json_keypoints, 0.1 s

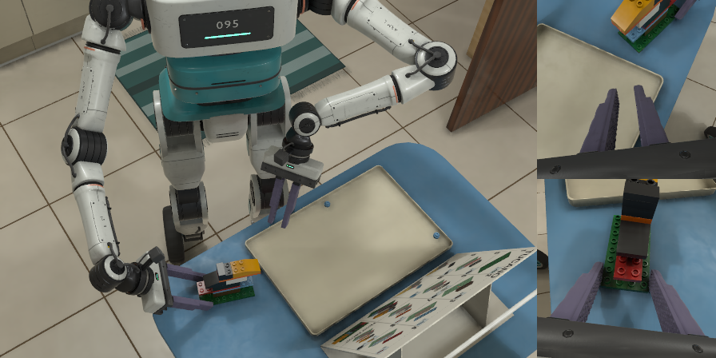R 549 -124 17, -5 73 -68, 100 7 0, 62. L 440 71 112, 40 -26 -88, -54 -84 0, 22. Base. Camera 1241 -133 1462, -56 12 -82, 18 98 3
{"right": {"points": [554.5, -211.7, 98.6, 507.5, -126.8, 16.9, 589.6, -121.2, 17.0]}, "left": {"points": [391.6, 102.0, 216.8, 428.8, 53.3, 111.6, 451.3, 88.5, 111.5]}, "base": [0.0, 0.0, 0.000]}

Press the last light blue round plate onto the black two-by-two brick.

{"right": {"points": [553.9, -211.9, 96.1, 511.9, -127.0, 14.0, 584.3, -122.1, 14.0]}, "left": {"points": [371.1, 113.2, 210.4, 415.6, 71.0, 105.1, 432.2, 109.4, 105.1]}}
